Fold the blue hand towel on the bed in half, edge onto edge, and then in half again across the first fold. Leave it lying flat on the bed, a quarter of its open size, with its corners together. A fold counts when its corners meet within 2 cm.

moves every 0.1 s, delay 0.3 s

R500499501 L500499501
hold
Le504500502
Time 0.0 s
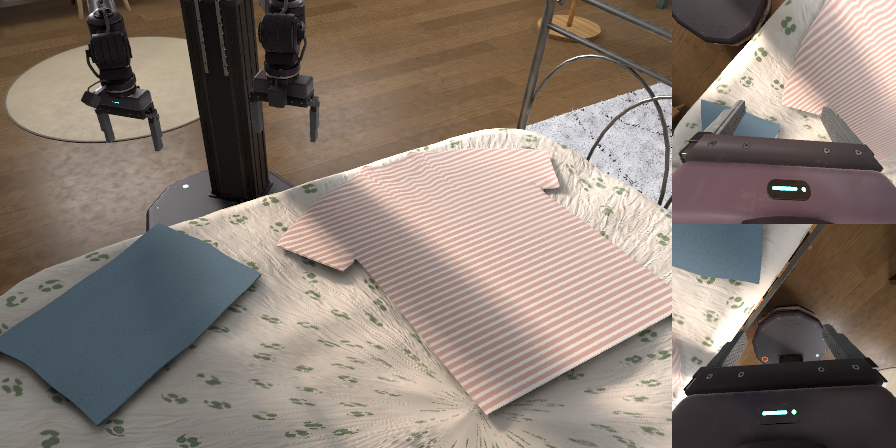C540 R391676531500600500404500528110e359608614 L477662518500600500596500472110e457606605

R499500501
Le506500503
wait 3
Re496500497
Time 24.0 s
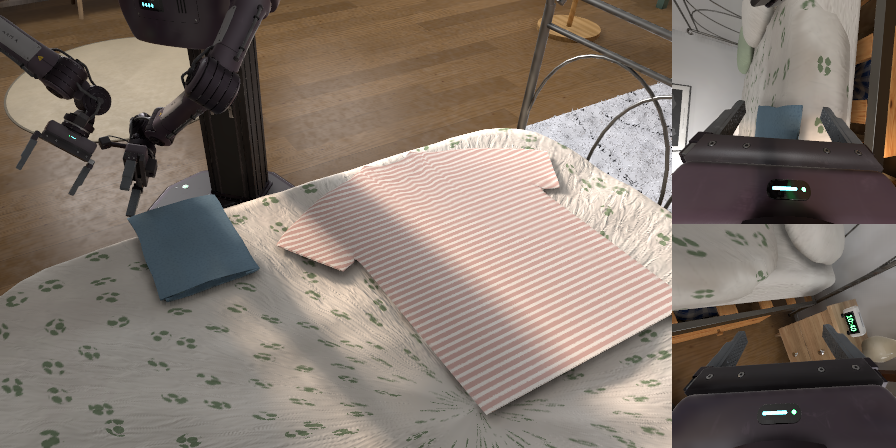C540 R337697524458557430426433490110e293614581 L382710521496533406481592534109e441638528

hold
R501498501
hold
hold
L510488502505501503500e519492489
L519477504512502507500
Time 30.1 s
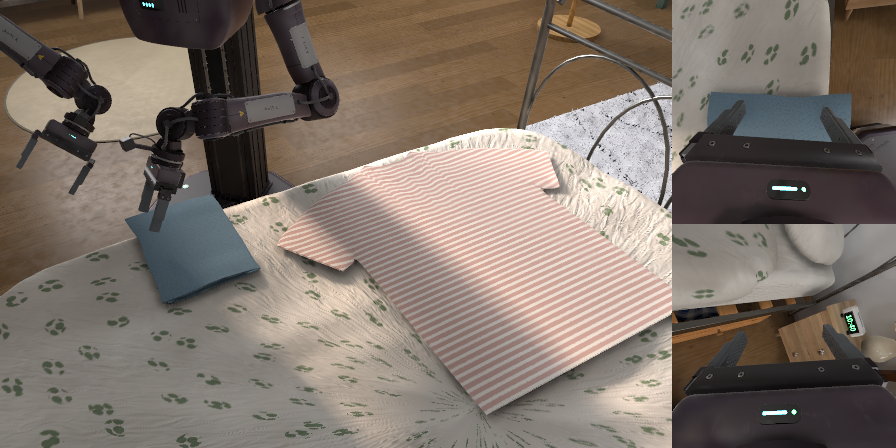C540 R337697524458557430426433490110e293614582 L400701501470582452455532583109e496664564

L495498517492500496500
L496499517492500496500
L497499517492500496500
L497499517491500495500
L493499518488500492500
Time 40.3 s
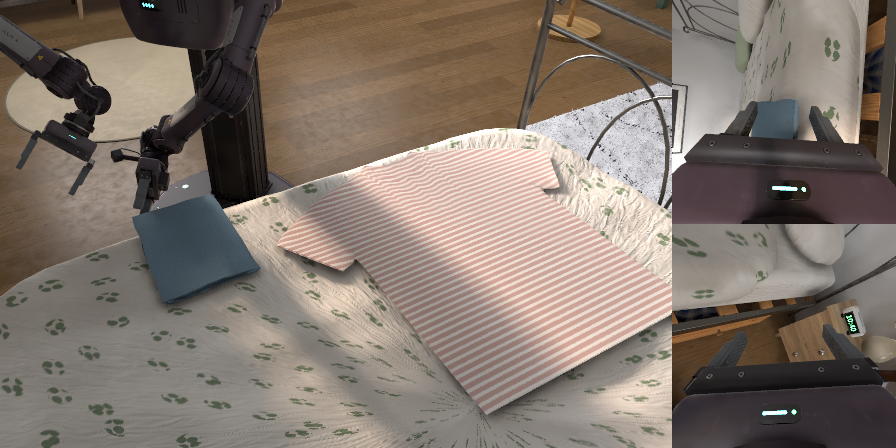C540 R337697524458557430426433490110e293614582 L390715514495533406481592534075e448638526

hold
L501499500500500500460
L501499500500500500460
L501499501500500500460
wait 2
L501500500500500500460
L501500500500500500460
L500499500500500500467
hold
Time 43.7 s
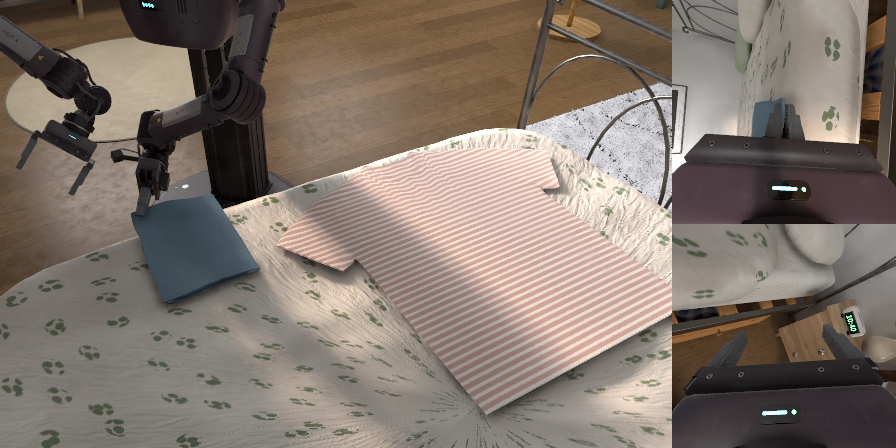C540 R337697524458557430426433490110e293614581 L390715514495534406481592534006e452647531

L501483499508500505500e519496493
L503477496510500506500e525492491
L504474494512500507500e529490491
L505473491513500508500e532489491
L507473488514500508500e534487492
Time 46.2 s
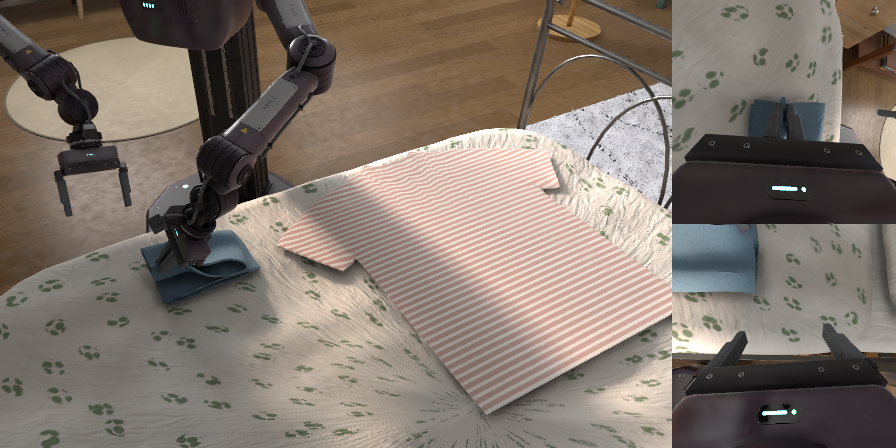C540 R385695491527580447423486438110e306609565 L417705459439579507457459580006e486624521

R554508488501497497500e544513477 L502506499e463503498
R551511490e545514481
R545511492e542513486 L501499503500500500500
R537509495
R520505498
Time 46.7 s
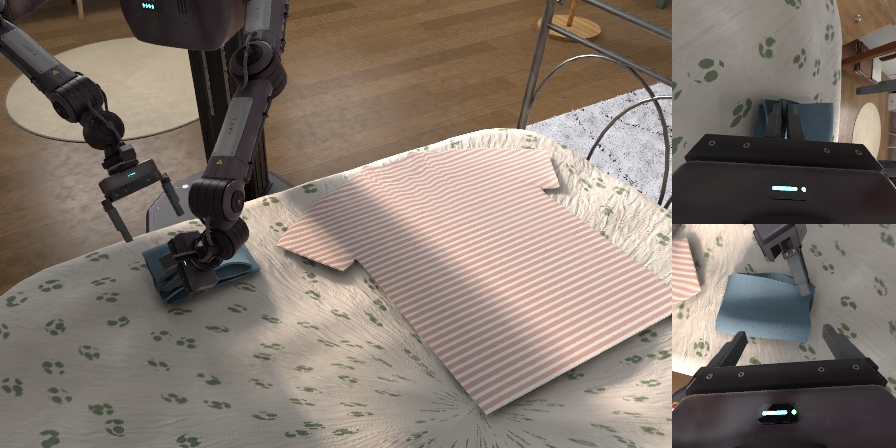C540 R416698482543579456430499429110e328615552 L418711458434573516459447574007e465625518

hold
hold
hold
hold
hold
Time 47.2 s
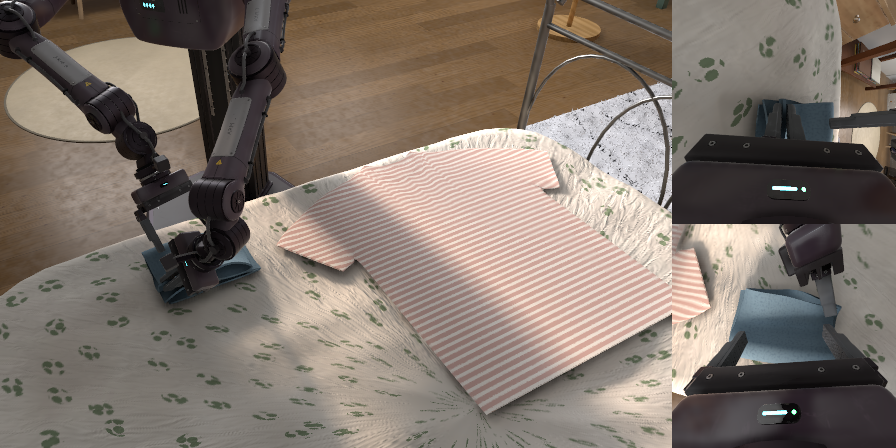C540 R426701481543579456429499429110e337618550 L418711458434573516460447574007e465625518

hold
R498499500 L499498505
hold
R499499501
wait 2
R499507501501502499500
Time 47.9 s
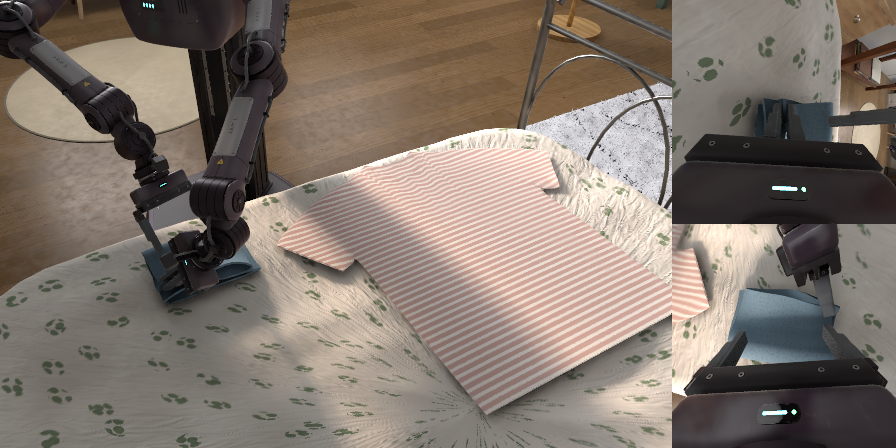C540 R426701481543579456429499429110e337618550 L418711458434573516460447574007e466625518

R499515501501504499500
R500517501500507499500
R500514500500510500500
R501512499500513500500
R502511499500514500500e515510500
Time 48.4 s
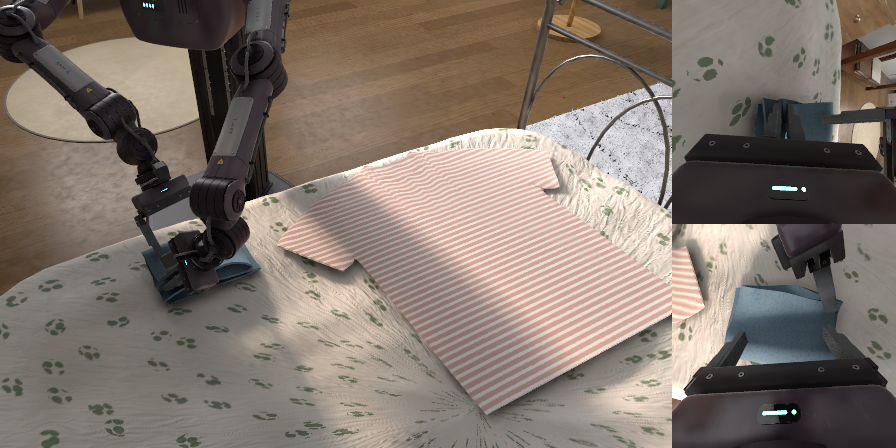C540 R426707480540579453424501435110e338622550 L418711458434573516460447574007e466625518

R501510499500513500500
R501507499500511500500
R499505500500506500500
R500502501500502500500
R499501501
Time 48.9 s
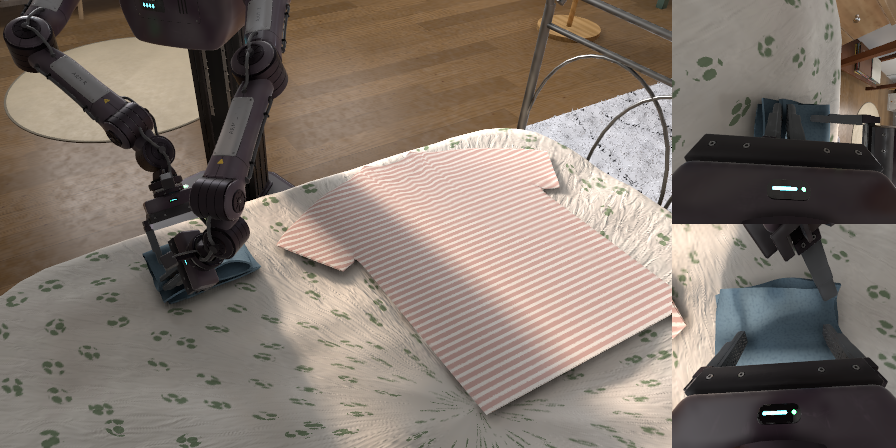C540 R427712479529579446411500453110e344627551 L418711458434573516460447574007e466625518

hold
hold
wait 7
L499499503499500500515
hold
L500499503
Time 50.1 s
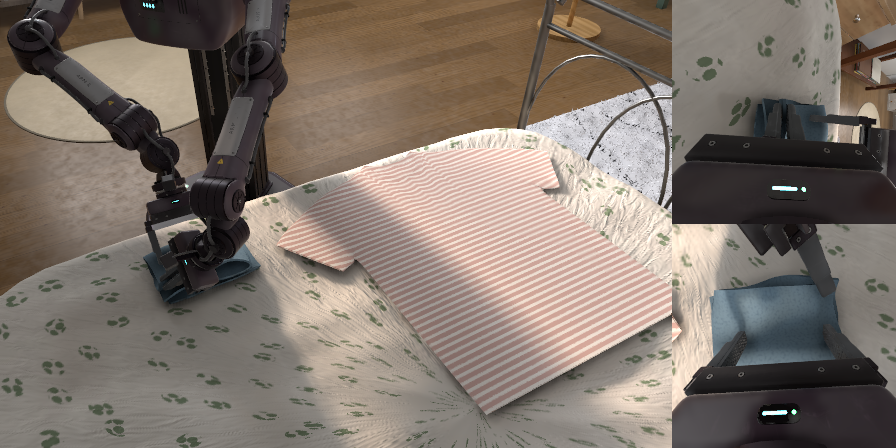C540 R427712479528579445411500455110e345628551 L418711458434573516460447574007e466625518

hold
hold
hold
hold
hold
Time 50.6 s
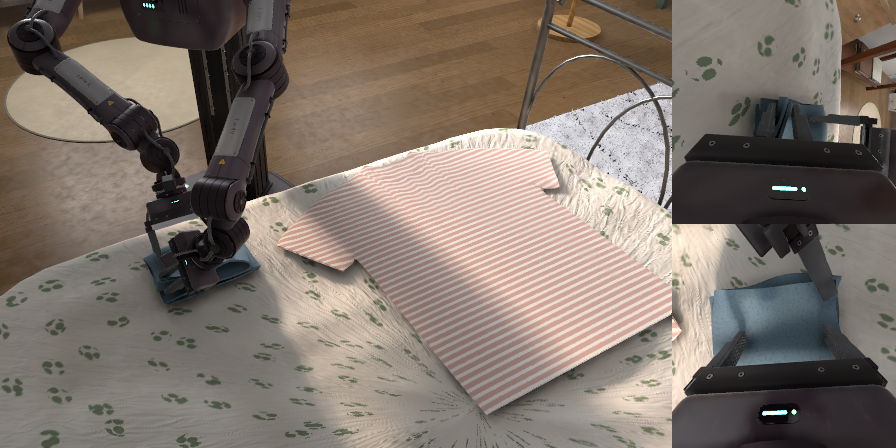C540 R427712479528579445411500455110e345628551 L418712458434573516460447575022e467625518

L500497501
L502493499498499498500
L504488497495499496500
L508482494493500495500
L511477492491500495500
L514473492489500494500
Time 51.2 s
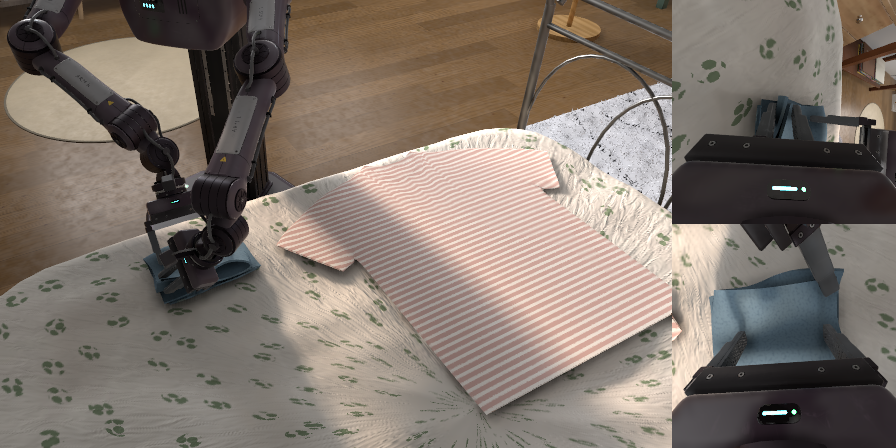C540 R427712479528579445411500455110e345628551 L419709457436576513457451576022e471624518

R500500499 L518473493488500494500
R502500496500498500500 L520475496488500494500
R503501494 L521479499489500493500
R504500492 L520484502490501494500
R505500491 L514489503491501496500
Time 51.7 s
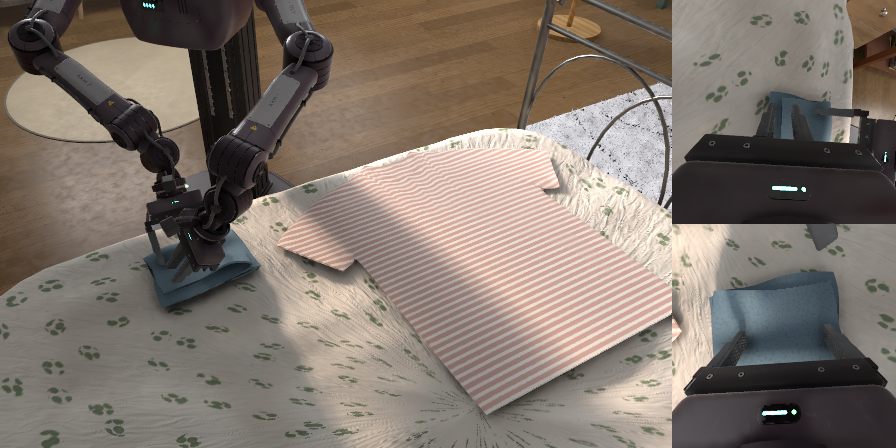C540 R427712479528579446411500454110e345628551 L428696452445583496453473584022e493620522

R505500491 L507495503
R505500492 L501498502499500499500
R504500492
R503497493
R502491496
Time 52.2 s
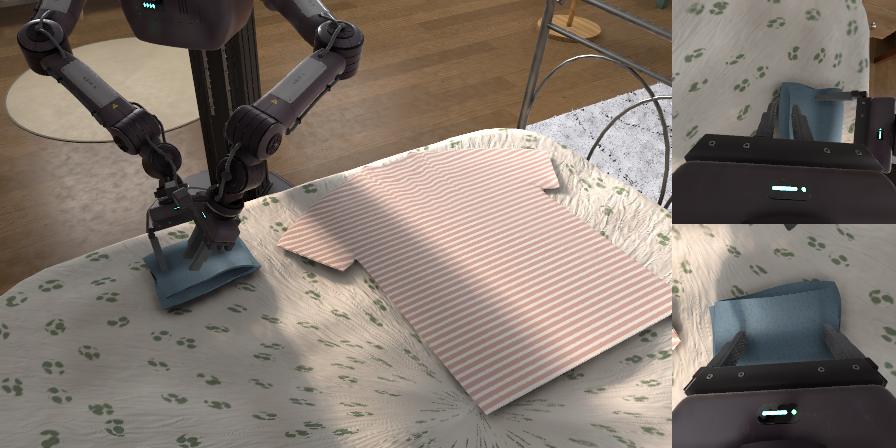C540 R430713473528579446411500454110e351628551 L435691452451586486452487587022e503618527

R500483501
R495473508e486486496
R493471511
R495482507
R499495503
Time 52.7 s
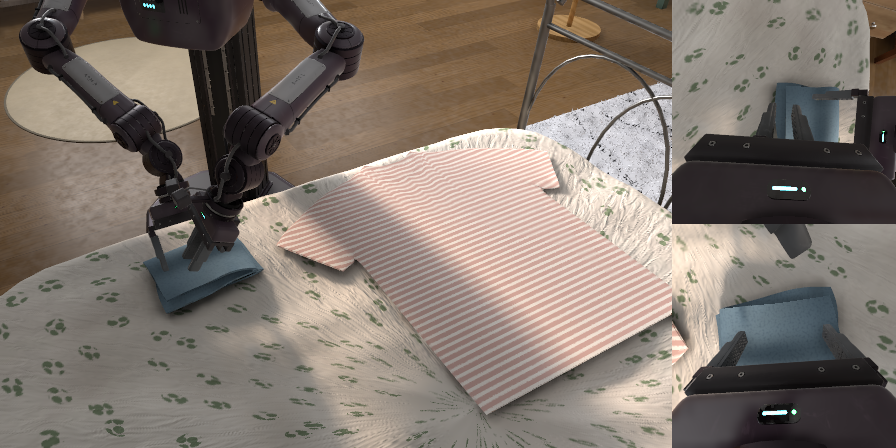C540 R430706473529579446411500454110e349625549 L435691452451586486452487587022e503618527

hold
hold
hold
hold
L499499500
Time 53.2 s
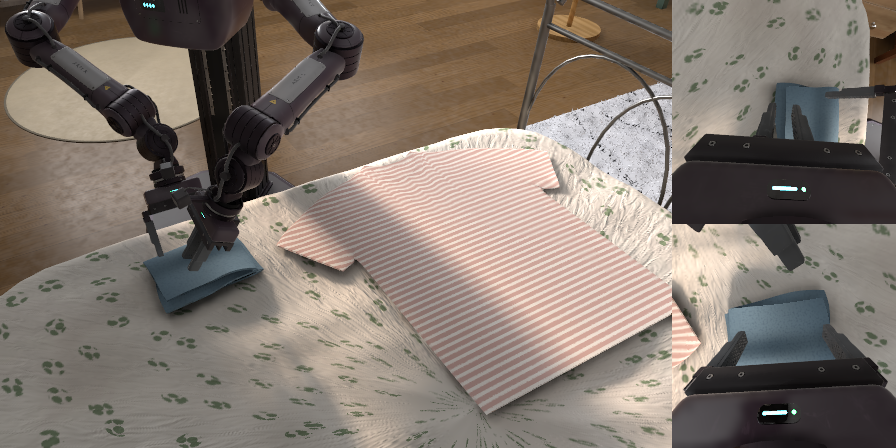C540 R429702475529579446411500454110e346623549 L434691452451586486452487587022e503618527

hold
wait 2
L493509487497500498500
L487521472494500497500
L485529471493500496500
L487533476493499496500
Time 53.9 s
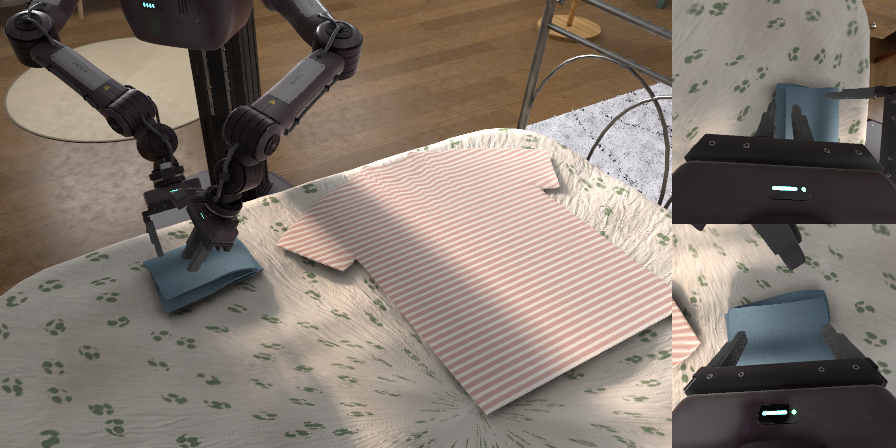C540 R429701475529579446411500454110e346623549 L433693449451586484452489587022e500618526

L489536484495499497500
L491536492497500498500
L494527498
R499499501 L496517503
L497508506
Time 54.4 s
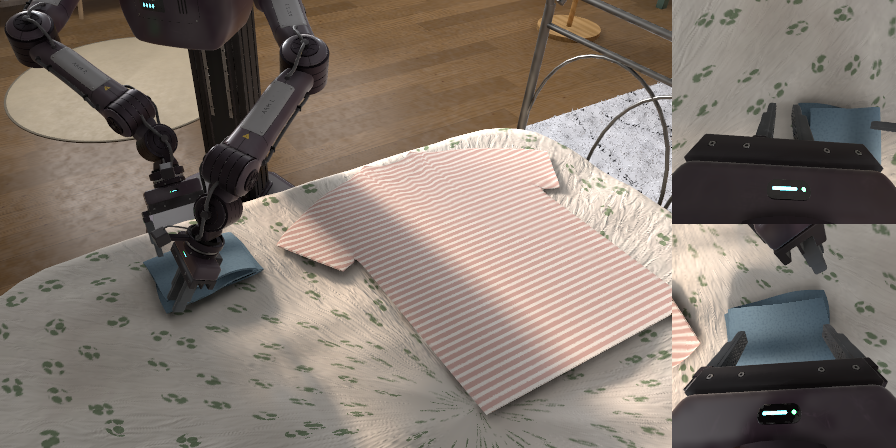C540 R429702475529579446411500454110e346623549 L427710438456587477452499587022e482625520

L497501508
L497498509
L498497508
L498497508
L499497508
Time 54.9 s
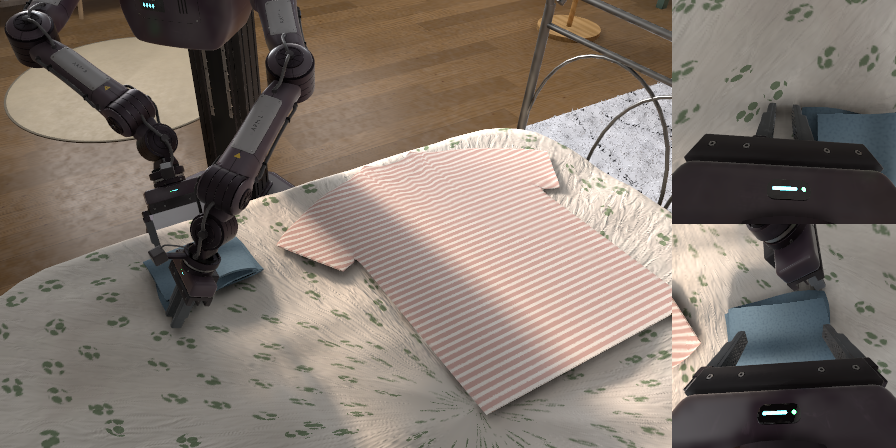C540 R429702475529579446411500454110e346623549 L425716439456587476452500588022e482627521

L498498508
L498498508
L499498508
L499498507
L498499505
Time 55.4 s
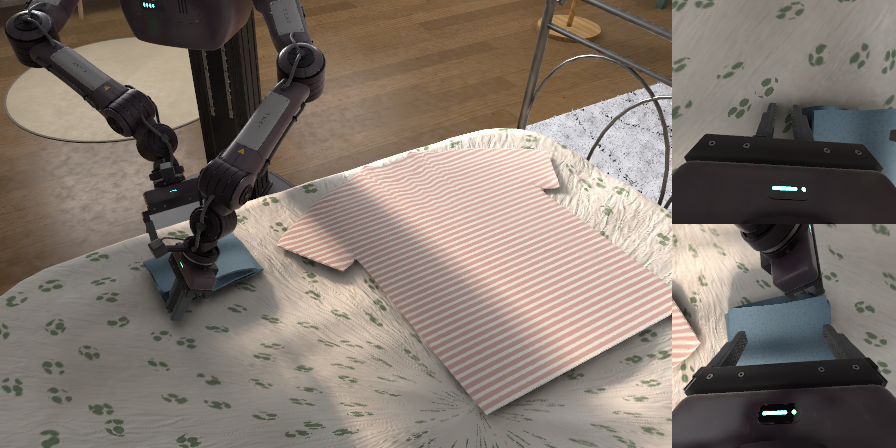C540 R429702475529579446411500454110e346623549 L424716443456587476452500587022e487628523

L500499502
L501498498
L503497495
L504494494
L505489494
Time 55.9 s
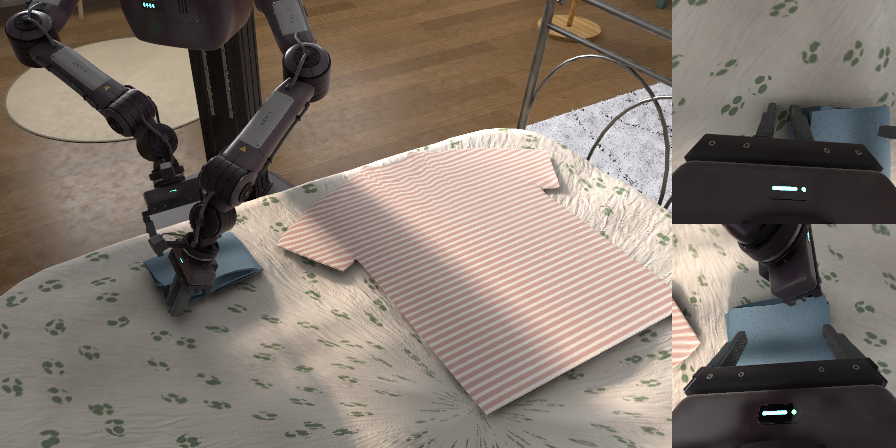C540 R429702475529579446411500454110e346623549 L424716445456587476452500587022e488628523

L508478499
L511467505
L513463513
L512466518
L508479512
